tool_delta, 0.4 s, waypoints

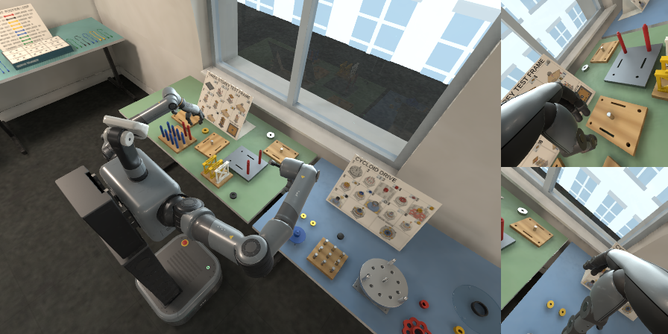R 225 903 659, 0 100 0, 68 0 73, 96, tips 17 -13 122, 29 106 123, 6 107 125, -18 107 121. L -290 1008 1145, 0 100 0, -95 1 -31, 33, tips 16 -22 124, 26 -71 124, 6 -72 125, -13 -40 66. Base. Camera 1207, 2 78 63, 100 -3 0

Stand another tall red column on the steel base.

R500500500500500500500 L408565528499500501499t500500500i500499500m500500500r500500500
